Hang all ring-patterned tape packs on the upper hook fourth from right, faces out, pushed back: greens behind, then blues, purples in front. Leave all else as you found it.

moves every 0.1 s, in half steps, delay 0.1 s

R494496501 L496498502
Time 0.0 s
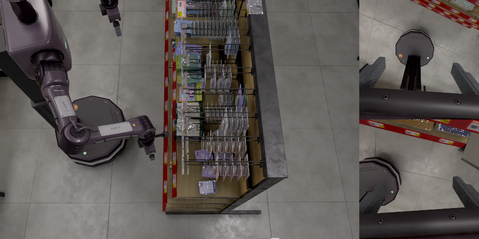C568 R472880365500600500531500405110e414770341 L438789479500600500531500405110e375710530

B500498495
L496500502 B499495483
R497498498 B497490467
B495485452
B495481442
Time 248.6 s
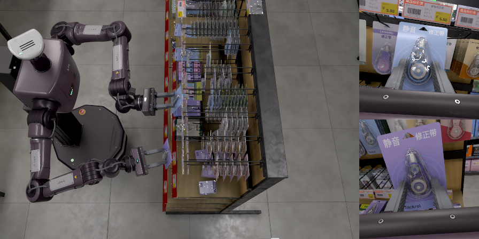C568 R494819338594518528526511404040e363840307 L503802394597477499498495400040e437806480

hold
L498500506
L497500508
hold
L498498503
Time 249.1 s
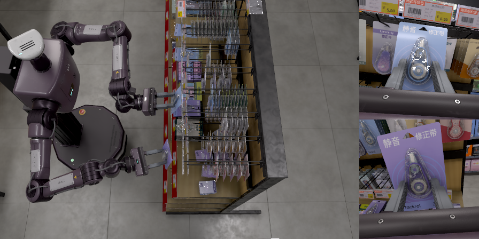C568 R494819338594518528526511404040e363841307 L503802395597477499497495400040e438806481

hold
hold
L500490500e494490488
L503482500e491484486
L504480498
L506484499
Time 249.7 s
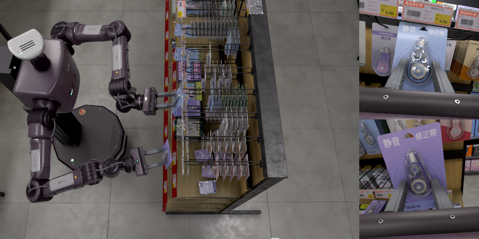C568 R494819338594518528526511404040e363841307 L504800394597477499497495400040e436804479

L506492502
L508498503500502500500
L509502504
L511504506
L514504505
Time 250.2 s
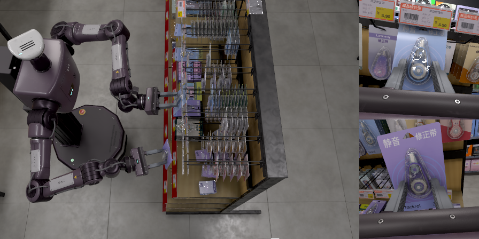C568 R494819338594518528526511404040e363841307 L507799394597477498497495400040e436802479

L513504502
L508502503
hold
hold
hold
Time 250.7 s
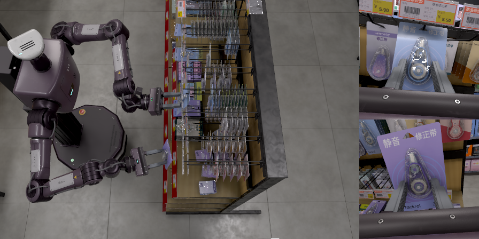C568 R494819338594518528526511404040e363841307 L510801394597477498497495400040e435801478

L500500503499498494500
L506502505500498490500
L508502506500498487500
L507502508500498487500
L510502507500496487500
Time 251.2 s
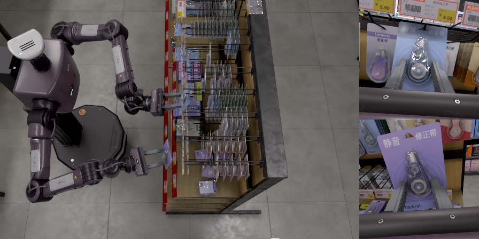C568 R494819338594518528526511404040e363840307 L512802394595469500498495400040e434799476

L511502506498496489500
L514502505498496489500
L518500506500498490500
L518500506500498490504
L515498506498496489524
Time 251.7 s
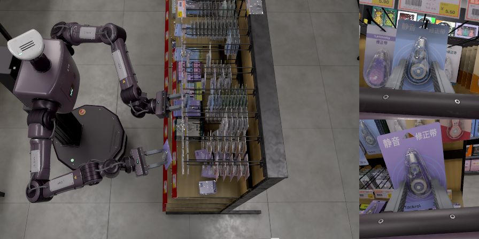C568 R494819338594518528526511404040e363840306 L516802394591458502500496400040e432798471

L508498506
L502498507
hold
hold
hold
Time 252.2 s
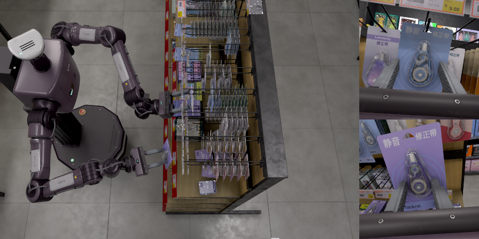C568 R494818338594518528526511404040e363840307 L518802395589456504501494400064e432799470

L492502501
L467514501
L442528507500500503500
L437542525503504510500
L444550545504510518500
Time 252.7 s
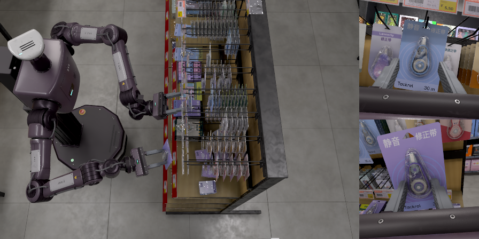C568 R494819338594518528526511404040e363841307 L507810397592461500499496400064e435801476

L462552561505512526500
L478548571507514530500
L484548575508516533500
L484546575508514533500
L481548576508514533500e488518600
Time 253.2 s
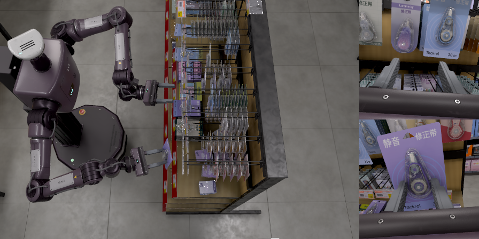C568 R494819338594518528526511404040e363841307 L501824416598490485485501401064e437806505

L480548574508516533500e479512599
L480548577507514535500e467512598
L482552581508512536500e458508593
L484554588508510536500e449506592
L485554591508508533500e440512590
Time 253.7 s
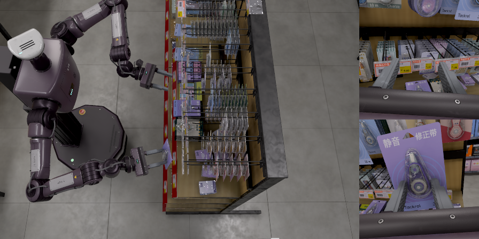C568 R494819338594518528526511404040e363841307 L497838439594524474473501404064e427808533

L484554592506506532500e439518582
L485554594506504532500e439522572
L490556594506500529500e443524560
L494560598505496526500e445524551
L500556600505494524500e449520542
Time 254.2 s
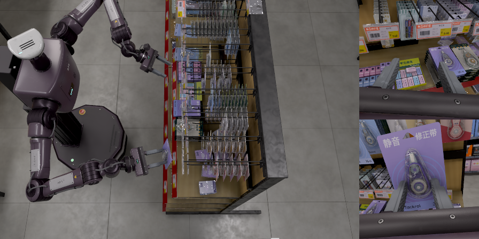C568 R494819338594518528526511404040e363841307 L494853462584548474471499404064e410814552

L505552601506492522500
L505550601506490519500
L505552601506488519500
L505550601504490518500
L505544601502490517500
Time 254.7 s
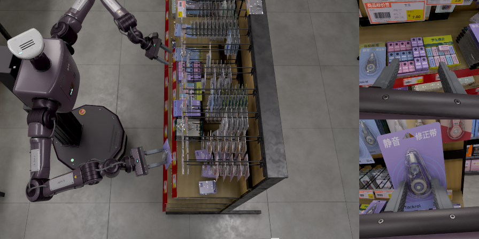C568 R494819338594518528526511404040e363841307 L496869492574565485481499402064e397820561

L503542604504490515500
L503540604504492515500
L500538604502492514500
L500534604502492511500
L500532604502494511500
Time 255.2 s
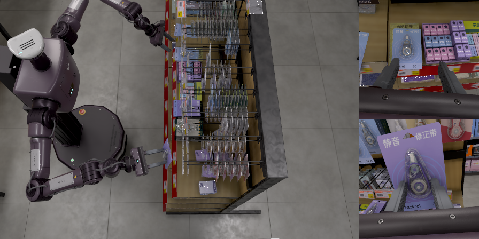C568 R494819338594518528526511404040e363841307 L497880521566575492488499401064e387825565

L501530606502494511500
L503528604502494511500
L503528604502494511500
L503528604501494508500
Re503498500 L504532602501494508500e512494497
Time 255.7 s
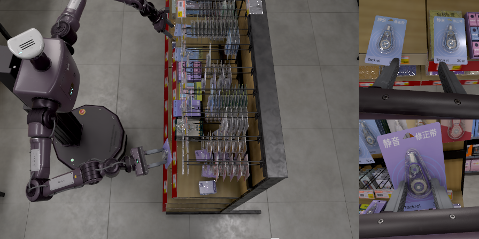C568 R494819338594518528526511404040e363841307 L499888547559580495493499400064e384826566

L520536590501494508500
L541536573502494507500
L548536543
L546524515
L524510501500500500500
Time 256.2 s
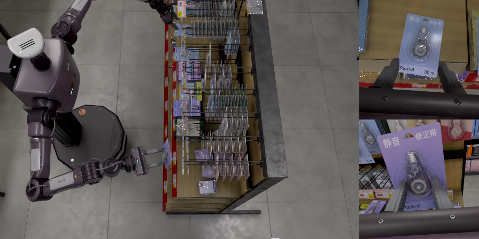C568 R494819338594518528526511404040e363841307 L510898564555584498497499400064e397825561

L504500498
hold
hold
hold
hold
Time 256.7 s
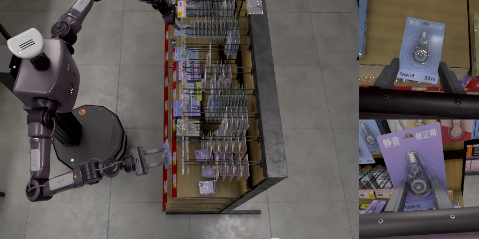C568 R494818339594518528526511404040e363841307 L510897564555584498497499400064e398825561

L500498497
L500498497
L500500497
hold
hold
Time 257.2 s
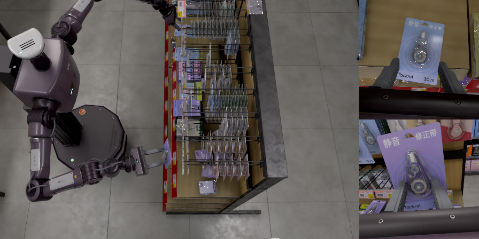C568 R494818338594518528526511404040e363841307 L510898563555584498497499400064e398825561

L511516498500502500500
L524532498502506501500
L530536497502506501500
L525530496500504500500
L517522498
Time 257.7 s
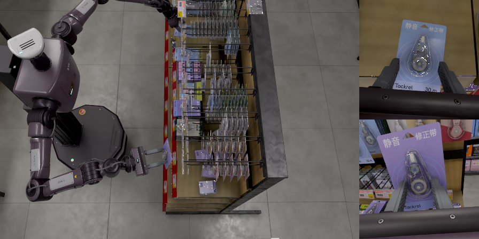C568 R494819338594518528526511404040e363841307 L516905563554584496493500400064e406827556

L511516498
L506508499
L501502498
L497498500
L497498500500500500469
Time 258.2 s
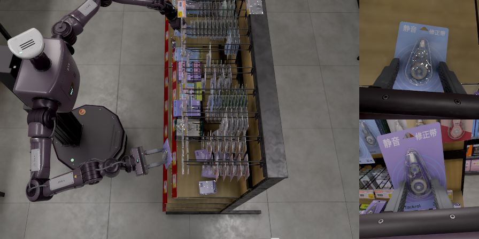C568 R494818339594518528526511404040e363841307 L518908563554584496493500400064e408828555

hold
hold
hold
hold
hold
hold
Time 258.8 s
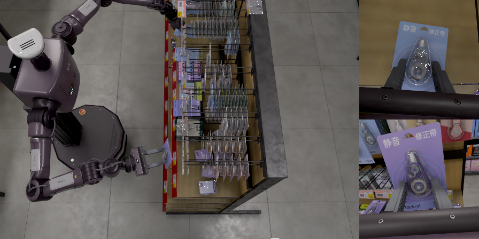C568 R494818338594518528526511404040e363841307 L518908563554584496493500400041e408828555

hold
L496496499
L484486498
L473478500e478484516
L466480499
L465488497
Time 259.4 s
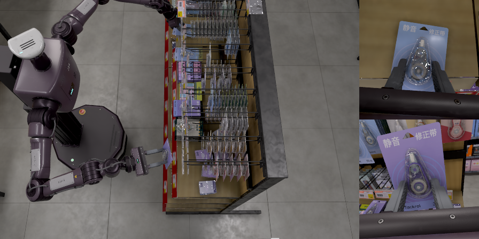C568 R494818339594518528526511404040e363841307 L513905562554584496493500400041e403826558

L477496498
hold
hold
L491472478500500497500
L481444458499502494500
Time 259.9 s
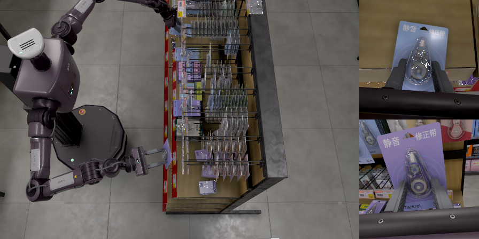C568 R494819339594518528526511404040e363841307 L511903560555584495493499400041e399825560

L471426441499502494500
L466426428499502494500
L466434418499502494500
L468446409499504494500
L466458402499504494500
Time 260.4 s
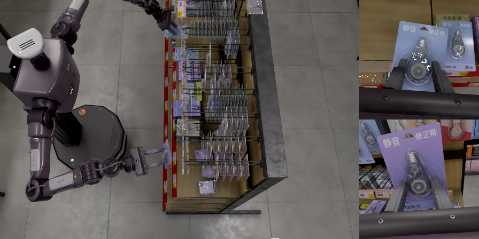C568 R494818338594518528526511404040e363841307 L502884540560580494490500400041e389824564

L461468399499504494500
L462474397499504494500
L463478395499502494500
L460480396499504494500e520488493
L460478396498504493500e524484491
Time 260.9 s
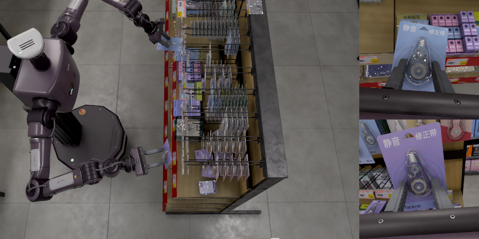C568 R494818338594518528526511404040e363840307 L491877509564576492487500401041e389823564

L465474399497504490500e531484488
L473472403497508490500e539484484
L483462402495510486500e542480481
L488454402494512481500
L494446401494514478500
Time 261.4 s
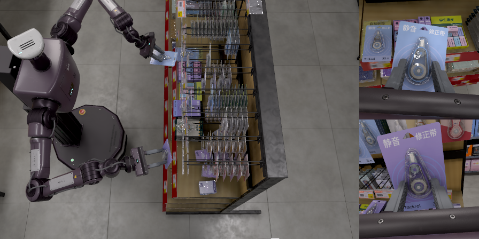C568 R494819338594518528526511404040e363841306 L485867481573566483479499402041e399818560

L500442400494516478500
L502442404492516477500
L503440405492514474500
L506440405492512474500e551472458
L507440403493508472500
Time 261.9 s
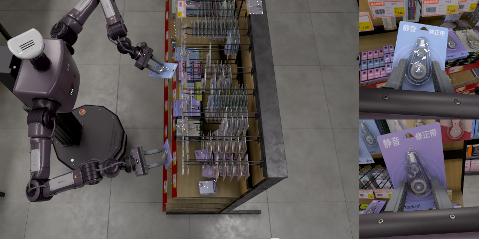C568 R494819338594518528526511404040e363841306 L487852456582549470467498406041e412813551

L508438406491502471500
L508436409491498471500
L513436412493494470500e568470406
L516436412491488468500e566474387
L516436415491484468500e568512378
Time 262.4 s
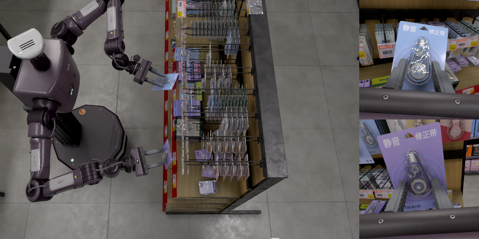C568 R494819338594518528526511404040e363840307 L491835430593522471470500404041e429805527

L516438418491482468500e564560380
L516442425490480470500e550578385
L517446430488480469500e532552399
L514444431489478467500e512506400
L513442432491480468500e502466397
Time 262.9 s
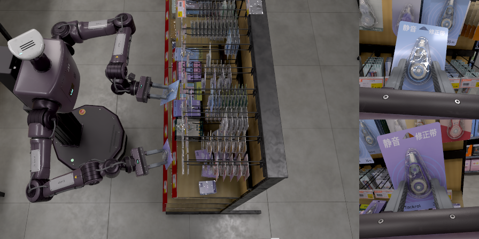C568 R494818338594518528526511404040e363840306 L497818406599489491491496401040e441819496

L518434436493484475500e488442406
L525432446496488482500e481438421
L529436464497494490500e478440446
L526448482e479450467
L517468498
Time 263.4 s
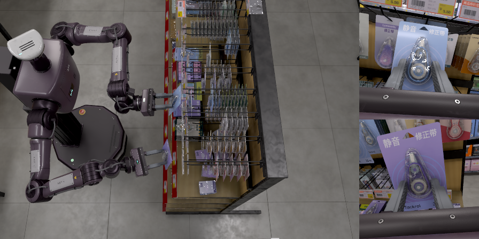C568 R494819338594518528526511404040e362840306 L503804394597478499498494400040e437805478

L505486504
hold
hold
hold
hold
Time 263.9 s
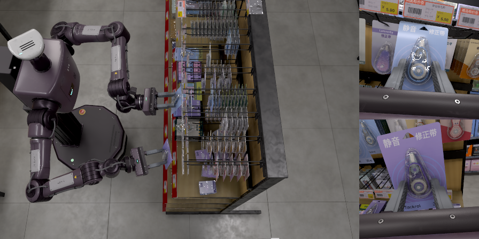C568 R494819338594518528526511404040e362840306 L504802394598478499497494400040e436804477

L496498505
L496498509
hold
hold
hold
L500492497
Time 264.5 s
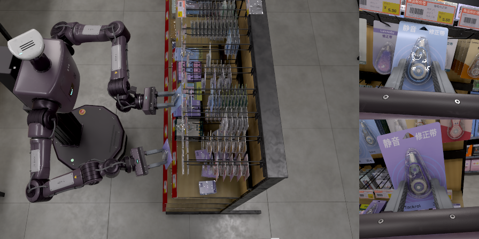C568 R494819338594518528526511404040e362840306 L504802395598478499497494400040e436804478

L501486496
L501482496
L502484497
L504492501
L508500503
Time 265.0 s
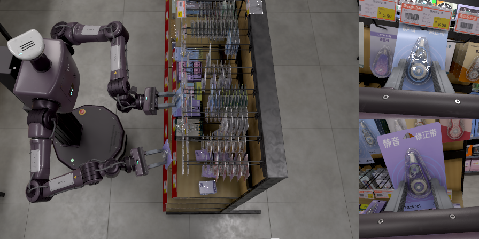C568 R494819338594518528526511404040e362840306 L505799393598478499497494400040e435802476

L511504506
L514504505500502500500
L514504505
L512504504
L505502504
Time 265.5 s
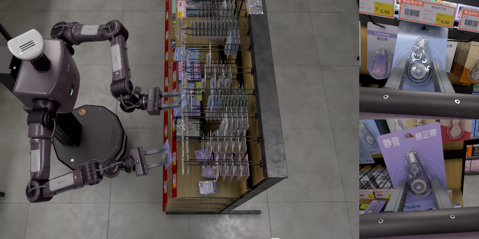C568 R494819338594518528526511404040e362840306 L509801394597478498497494400040e435800477

L500500503
L498500503
hold
hold
hold
L502500504499498494500
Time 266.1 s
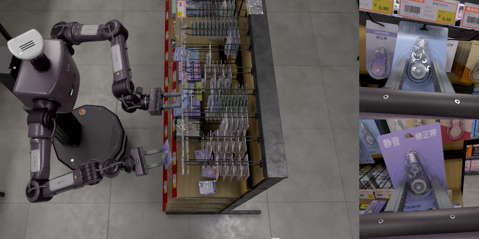C568 R494819338594518528526511404040e362840306 L510801393597478498496494400040e435800477

L505502506500498490500
L507502508500498487500
L507502508500498487500
L508502506500496487500
L511502506498496489500
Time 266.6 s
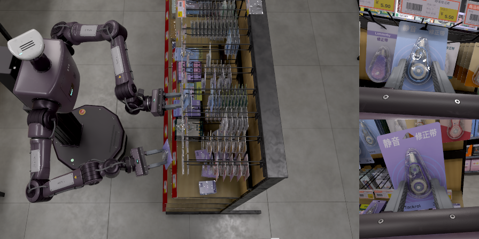C568 R494819338594518528526511404040e362840306 L512802394595468500498494400040e433798474

L515502506500496490500e498506483
L518500506500496490500e498506483
L520500507498496489500e497508478
L515498506498498489523e498508476
L508498506e499508484
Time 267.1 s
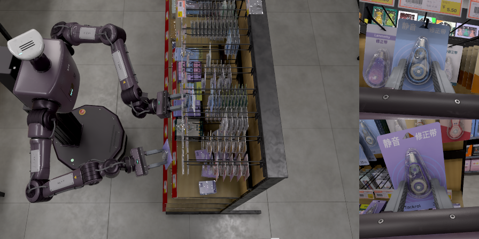C568 R494819338594518528526511404040e362840306 L517803394591458502500495400040e432799470

L501498506498498499500
hold
hold
hold
L492500501
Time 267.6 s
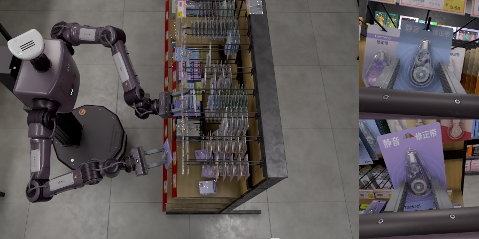C568 R494819338594518528526511404040e362840306 L518803395590456503501494400063e432799469

L468512503
L444526505499502502500
L437540521501504508500
L443548540504508518500
L461550559505512526500
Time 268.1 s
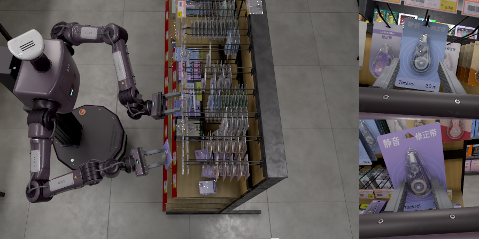C568 R494819338594518528526511404040e362840306 L507810397592461500498495400063e436802480

L478548571507514530500
L484548575509514532500
L482546574509514532500
L481546573506514532500
L481546576506514532500
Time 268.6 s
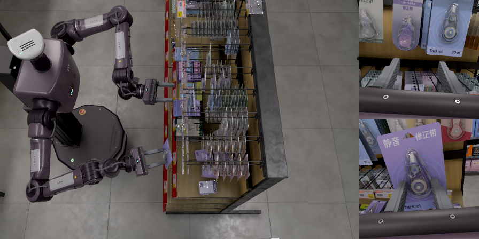C568 R494819338594518528526511404040e362840306 L501825417598492484484500401063e437808510

L483550580508514533500
L484552582508512533500
L485554584507510535500
L487556585507508535500e453516580
L490556587506504532500e450512570
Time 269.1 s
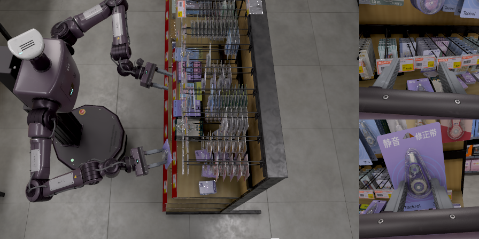C568 R494819338594518528526511404040e362840306 L497838437594522474474500404063e426814536

L492556591506502529500e446514567
L494558592504498528500e447516558
L495556594504496528500
L498558593504494528500
L502558594504492525500
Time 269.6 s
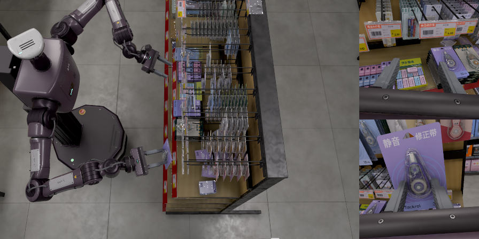C568 R494818338594518528526511404040e362840306 L496854462584548476474498403063e411819552

L505558594503488522500
L505558594503488522500
L506556592503488522500e476504515
L506556592505486521500
L506556592505486521500
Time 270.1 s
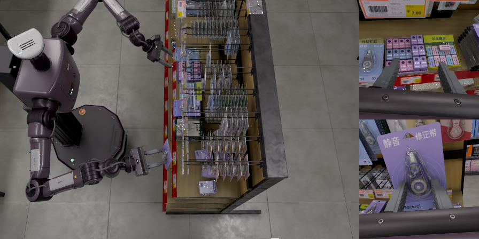C568 R494819338594518528526511404040e362840306 L498871488574566487485497401063e402822558

L508558593505486524500
L508556593503486522500
L512558588505488521500
L527556577504490518500
L542554561502492514500e537502480
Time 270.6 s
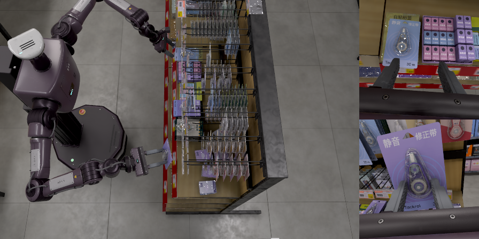C568 R494818338594518528526511404040e362840306 L502887513559581498498499400063e402825559

L549542534501496508500e542496474
L545526513e543502475
L526510502
L504502501
L497496500
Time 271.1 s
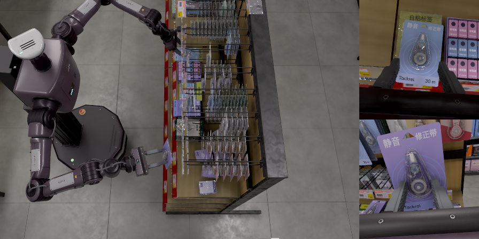C568 R494819338594518528526511404040e362840306 L512896519554584500501500400063e409825554

hold
hold
hold
L498498499
L500498497
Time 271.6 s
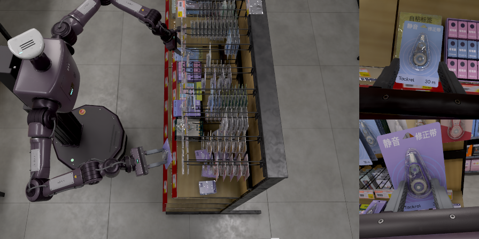C568 R494819338594518528526511404040e362840306 L512896519555584500501500400063e409825554

hold
hold
hold
L507518500500498500500
L517536500
